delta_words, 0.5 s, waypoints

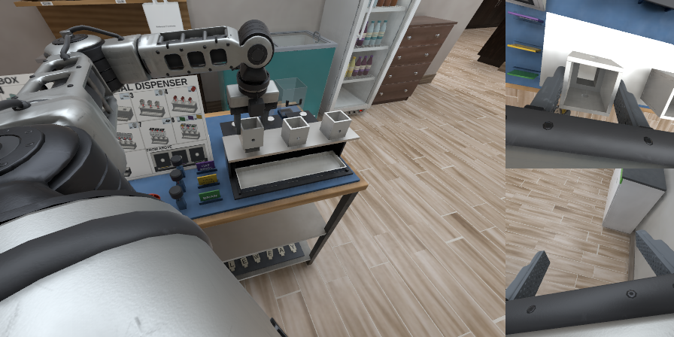R 515 50 -68, 80 53 29, 52 -36 -77, 110. L -6 299 445, -5 98 20, 97 0 26, 57. Base. Head 45 46. Camera 512, 0 72 70, 100 0 0

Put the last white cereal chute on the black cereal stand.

R right 0 L down 9 near 1 tipaway 0 close 10
